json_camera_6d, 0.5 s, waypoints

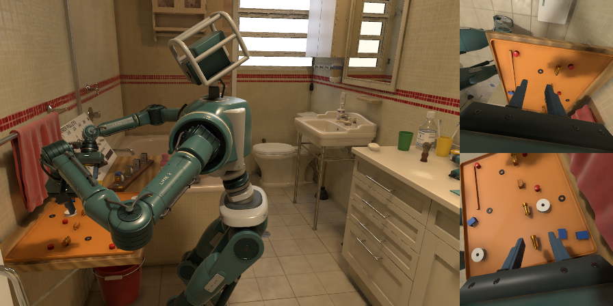R -571 119 1270, 4 96 -26, -100 2 -9, 48. L -438 165 931, -3 78 63, -100 0 -4, 36. Base. Camera 590, 2 -95 -30
{"right": {"position": [-0.571, 0.119, 1.270], "rotation": [0.079, -0.263, -0.962, -0.996, 0.016, -0.086], "gripper": 0.048}, "left": {"position": [-0.438, 0.165, 0.931], "rotation": [0.029, 0.627, -0.779, -0.999, -0.003, -0.039], "gripper": 0.036}, "base": [0.000, 0.000, 0.000]}

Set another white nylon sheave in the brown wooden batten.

{"right": {"position": [-0.594, 0.158, 1.203], "rotation": [0.106, -0.582, -0.806, -0.988, 0.030, -0.152], "gripper": 0.048}, "left": {"position": [-0.438, 0.165, 0.931], "rotation": [0.029, 0.627, -0.779, -0.999, -0.002, -0.039], "gripper": 0.036}, "base": [0.000, 0.000, 0.000]}
